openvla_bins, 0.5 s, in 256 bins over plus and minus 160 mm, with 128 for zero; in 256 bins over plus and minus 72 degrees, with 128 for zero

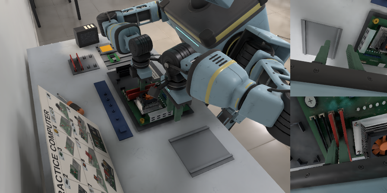R -14 -36 1052, 1 75 66, 40 60 -69, 5. L 93 53 796, 2 74 67, -40 -61 68, 39. Base. Camera 732, -2 -75 -66

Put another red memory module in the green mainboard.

128 130 129 128 128 128 10 128 128 128 128 128 128 90 128 128 128
